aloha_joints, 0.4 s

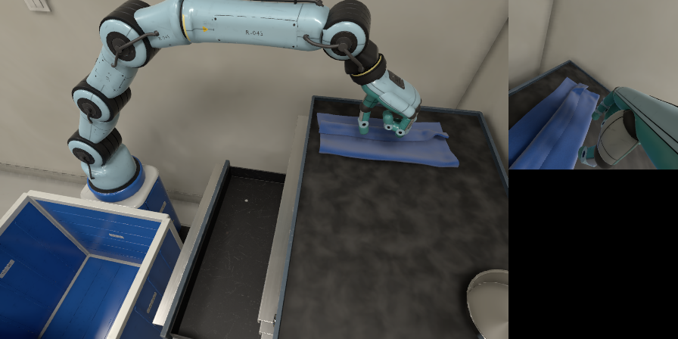R joints 93 32 1 57 4 54 -7, 230 -849 1047, 0 0 -100, 3 -100 0, 37, tips 18 18 148, 18 94 149, 7 52 89, -12 48 79, -26 46 71. Camera -335 -696 1529, 62 17 -76, 22 -98 -4
[1.630, 0.553, 0.020, 0.988, 0.073, 0.937, -0.114, 0.33, 0.018, 0.018, 0.148, 0.018, 0.094, 0.149, 0.007, 0.052, 0.089, -0.012, 0.048, 0.079, -0.026, 0.046, 0.071]

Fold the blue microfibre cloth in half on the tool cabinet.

[1.608, 0.546, 0.048, 1.026, 0.056, 0.868, -0.091, 0.33, 0.018, 0.017, 0.148, 0.018, 0.094, 0.149, 0.008, 0.052, 0.089, -0.012, 0.048, 0.079, -0.025, 0.046, 0.071]
